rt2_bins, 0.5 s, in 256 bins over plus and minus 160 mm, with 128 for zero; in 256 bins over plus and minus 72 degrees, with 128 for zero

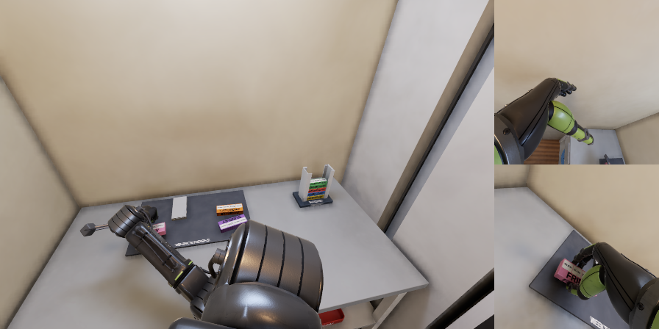R 479 -499 851, 6 -11 -99, 46 -88 12, 34, tips 15 20 124, 24 68 125, 6 69 125, -10 40 61, -21 40 55. L 434 44 1546, 43 -68 -59, -80 -59 10, 96, tips 15 12 123, 21 -106 124, 4 -106 125, -13 -107 122, -28 -104 102. Base. Head -79 33. Camera 40 -89 1448, 16 -82 -55, -98 -19 0

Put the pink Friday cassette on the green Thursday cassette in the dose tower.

0 77 99 182 121 120 127 204 128 129 128 128 128 128 128 128 128 128 129 126 128 129 126 128 128 128 128 128 128 0 128 128 128 128 128 128 128 128 128 128 128 128 128 128 128 128 128 128 128 128
